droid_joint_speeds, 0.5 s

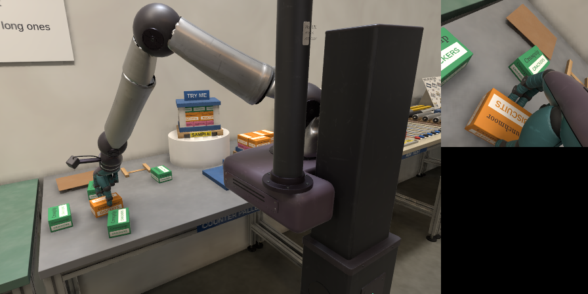R joints -68 61 -28 88 -24 10 74, 500 401 867, 0 -1 -100, 99 14 0, 53, tips 15 10 124, 24 78 126, 6 78 125, -10 41 57, -22 41 52. Torso joints 756. Base. Camera -392 490 1275, 82 -49 -29, -52 -86 -3

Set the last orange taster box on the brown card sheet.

[0.07, -0.37, 0.06, 0.17, -0.04, 0.13, -0.18, 0.60, 0.000, 0.000, 0.000, 0.000, 0.000, 0.000, 0.000, 0.000, 0.000, 0.001, 0.003, -0.001, -0.001, 0.003, -0.002, 0.000, 0.000, 0.000, 0.000]
